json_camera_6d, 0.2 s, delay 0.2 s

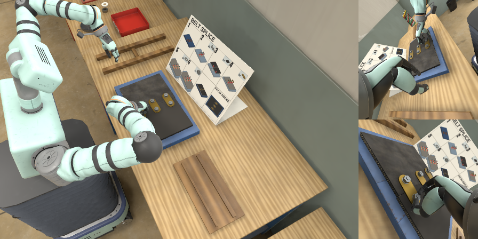R -163 -17 1200, 2 54 84, 69 -61 38, 4, tips 14 28 90, 15 53 92, 5 37 56. L -304 -280 1251, 0 56 83, -78 -51 35, 17, tips 13 -19 104, 13 -60 105, 5 -37 62. Base. Camera 1887, 0 -55 -83
{"right": {"position": [-0.163, -0.017, 1.200], "rotation": [-0.721, -0.577, 0.384, 0.693, -0.613, 0.379], "gripper": 0.004, "thumb": [0.014, 0.028, 0.090], "index": [0.015, 0.053, 0.092], "middle": [0.005, 0.037, 0.056]}, "left": {"position": [-0.304, -0.280, 1.251], "rotation": [-0.620, 0.652, -0.436, -0.785, -0.513, 0.347], "gripper": 0.017, "thumb": [0.013, -0.019, 0.104], "index": [0.013, -0.060, 0.105], "middle": [0.005, -0.037, 0.062]}, "base": [0.000, 0.000, 0.000]}

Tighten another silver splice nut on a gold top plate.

{"right": {"position": [-0.163, -0.016, 1.200], "rotation": [-0.639, -0.640, 0.427, 0.769, -0.543, 0.337], "gripper": 0.000, "thumb": [0.017, 0.043, 0.081], "index": [0.018, 0.037, 0.082], "middle": [0.005, 0.037, 0.054]}, "left": {"position": [-0.304, -0.280, 1.251], "rotation": [-0.620, 0.653, -0.436, -0.785, -0.513, 0.347], "gripper": 0.017, "thumb": [0.013, -0.018, 0.104], "index": [0.013, -0.060, 0.105], "middle": [0.005, -0.036, 0.062]}, "base": [0.000, 0.000, 0.000]}
